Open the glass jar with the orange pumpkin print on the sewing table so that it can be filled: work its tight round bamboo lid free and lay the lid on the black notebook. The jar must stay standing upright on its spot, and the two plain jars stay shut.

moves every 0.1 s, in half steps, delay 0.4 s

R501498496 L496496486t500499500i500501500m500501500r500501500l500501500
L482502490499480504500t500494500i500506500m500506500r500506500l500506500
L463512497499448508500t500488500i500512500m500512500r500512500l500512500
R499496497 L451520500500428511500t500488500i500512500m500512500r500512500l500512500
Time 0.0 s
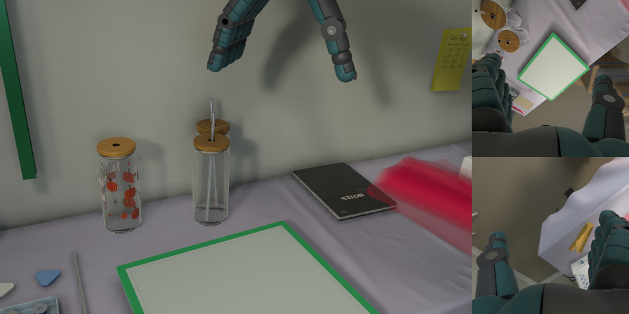C527 R729573412500600500407500536157t500404681i543593684m514593684r486593684l457593684e712535335 L519540419500600499593500464157t500597680i543407683m514407683r486407683l457407683e483472344

L449522499500422511500t500490500i500511500m500511500r500511500l500511500
L450518497502424511500t500490499i500511500m500511500r500511500l500511500
L449516499504424512500t500490500i500511500m500511500r500511500l500511500
L449516499507426511500t500490500i500511500m500511500r500511500l500511500
L449518499509426510500t500490500i500511500m500511500r500511500l500511500
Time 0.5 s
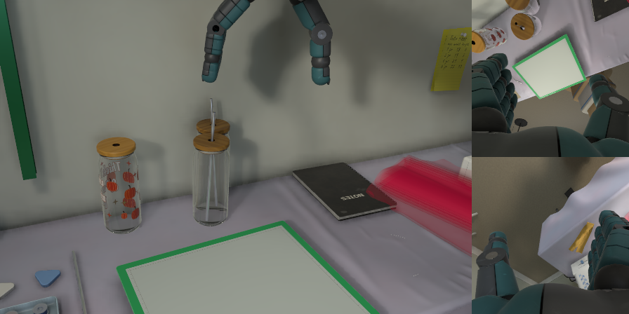C527 R729573412500600500407500536157t500404681i543593684m514593684r486593684l457593684e712535336 L511544421495600497600505504141t500585681i543419684m514419684r486419684l457419684e481480346

L449516499509424510500t500490500i500511500m500511500r500511500l500511500
L451514502512424508500t500490500i500511500m500511500r500511500l500511500
L451514502512424508500t500490500i500511500m500511500r500511500l500511500
L449514499512426508500t500490500i500504500m500504500r500504500l500504500
L451514500514426507500t500490500i500504500m500504500r500504500l500504500
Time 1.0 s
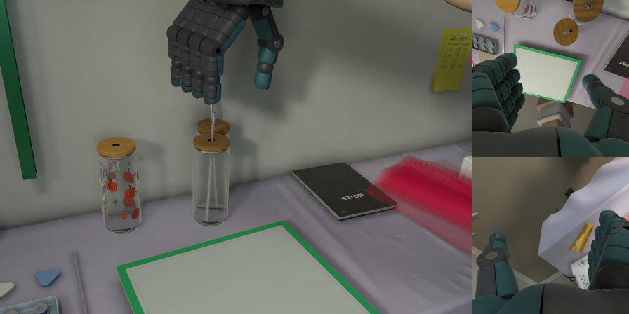C527 R729573412500600500407500536157t500404681i543593684m514593684r486593684l457593684e712535336 L497550423488599496565511575108t500571681i543437684m514437684r486437684l457437684e480486346

L449514499515424505500t500501500i500501500m500501500r500501500l500501500
L451516500516426503500t500497500i500504500m500504500r500504500l500504500
L453520500518426504500i500502500m500502500r500502500l500502500
L453518500518426504500
L453514500516426502500t500497500
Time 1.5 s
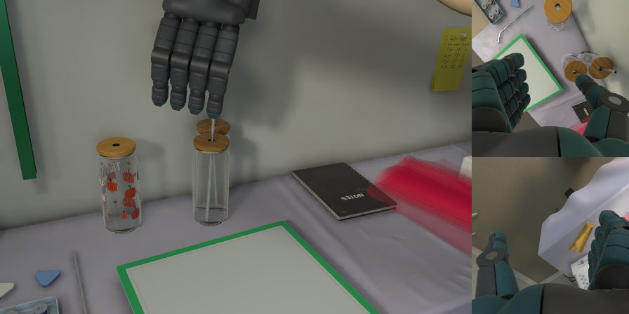C527 R729573412500600500407500536157t500404681i543593684m514593684r486593684l457593684e712535336 L484555426485599497506504600088t500560681i543446684m514446684r486446684l457446684e480488345

L453514500517424500500t500497500
L454518499519426500500t500496500
L452522498519426500500t500498500i500501500m500501500r500501500l500501500
L449520499518426498500t500492499i500505499m500505499r500505499l500505499
L453520500518426496500t500499500i500501500m500501500r500501500l500501500
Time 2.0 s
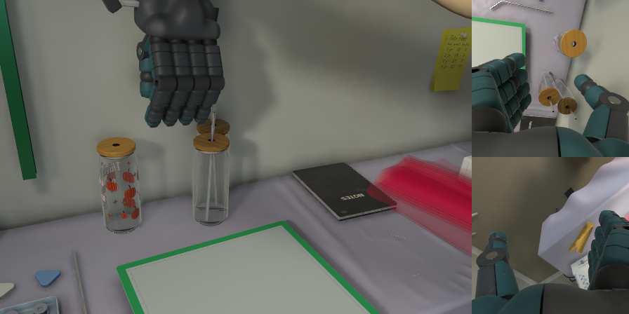C527 R729573412500600500407500536157t500404681i543593684m514593684r486593684l457593684e712535336 L470561428484599501433488573084t500558681i543448684m514448684r486448684l457448684e479491344

L455522501518424496500t500494499i500502500m500502500r500502500l500502500
L455524501518424496500t500501500i500498500m500498500r500498500l500498500
L459526502519426494500
L468522501515446495500
L480520497508476496500
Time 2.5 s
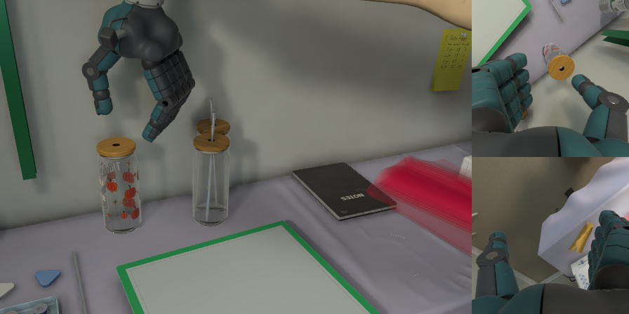C527 R729573412500600500407500536157t500404681i543593684m514593684r486593684l457593684e712535336 L456568430485599506402484508078t500553681i543450684m514450684r486450684l457450684e479497343

L491512495505496498500
hold
hold
L502494494
hold
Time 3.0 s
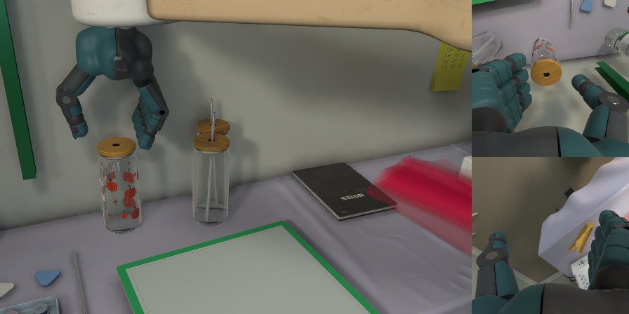C527 R729573412500600500407500536157t500404681i543593684m514593684r486593684l457593684e712535336 L448575432487599510406491467079t500554681i543449683m514449683r486449683l457449683e480502344

L504500501
L507508509
L507526509
L505544504
L503544499
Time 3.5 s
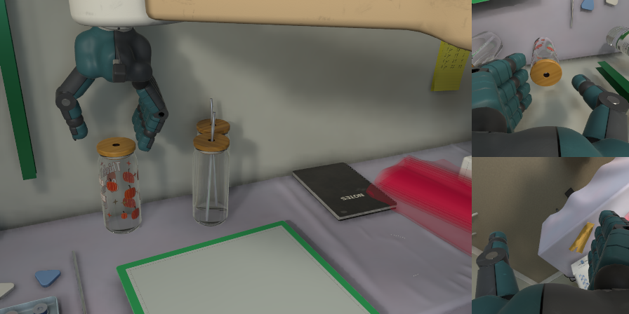C527 R729573412500600500407500536157t500404681i543593684m514593684r486593684l457593684e712535336 L448576432487599511406491468079t500554681i543449683m514449683r486449683l457449683e480503344

L504528495
L503510492
hold
hold
hold
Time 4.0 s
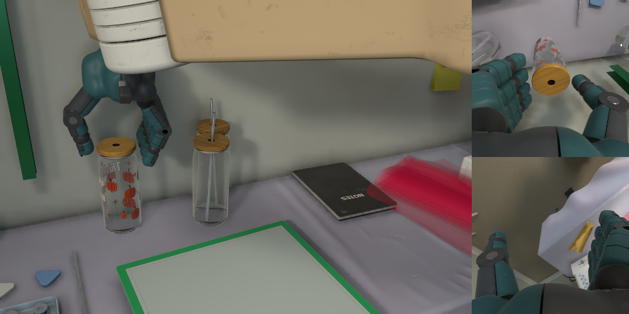C527 R729573412500600500407500536157t500404681i543593684m514593684r486593684l457593684e712535335 L449586435487599511406491468079t500554681i543449683m514449683r486449683l457449683e482512347

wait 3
L503492492
L501490490
L501492490
hold
hold
